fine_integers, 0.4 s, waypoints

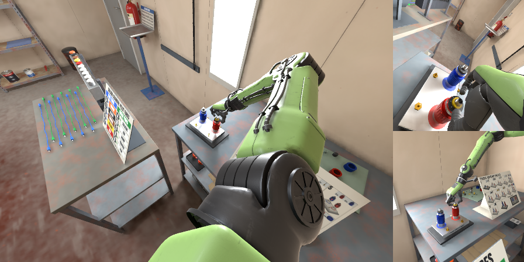R 380 -616 966, 0 0 -100, 96 -28 0, 20, tips 17 23 107, 17 71 108, 6 44 74, -10 40 66. Base. Head -52 50. Camera 97 -61 1590, 39 -51 -77, -79 -61 0
38011,-61633,96627,-25123,-18855,22,1981,1700,2251,10652,1715,7105,10816,635,4360,7421,-1002,4029,6587,0,0,0,-9089,8729

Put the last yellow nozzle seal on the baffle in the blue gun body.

38046,-61592,105925,-25128,-18854,27,1997,1671,2310,10700,1712,7111,10811,637,4361,7432,-1001,4029,6598,0,0,4,-9086,8731
